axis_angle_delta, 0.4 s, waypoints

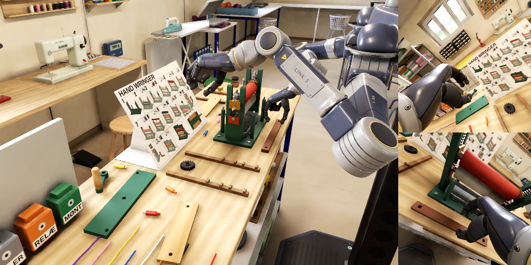R 340 -40 73, 0 12 -99, 100 1 0, 40, tips 15 19 125, 23 74 125, 6 74 125, -10 40 66, -21 39 60. L 490 356 313, 43 0 -90, -90 0 -43, 24, tips 15 -27 124, 23 -66 125, 6 -67 125, -10 -40 66, -21 -39 60. Base. Camera 158 1096 600, 37 -81 -47, -91 -41 0

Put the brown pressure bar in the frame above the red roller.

right position: 0.0 0.3 -5.9; gripper: 3.6; thumb: -0.1 0.2 0.0; index: 0.0 -0.1 0.1; middle: 0.0 -0.1 0.0; ring: 0.0 0.0 -0.1; little: 0.1 0.0 0.0
left position: 0.0 0.0 0.0; gripper: 2.5; thumb: 0.0 0.0 0.0; index: 0.0 -0.1 0.0; middle: 0.0 0.0 0.0; ring: 0.0 -0.1 -0.1; little: 0.0 0.0 0.0
base: 0.0 0.0 0.0
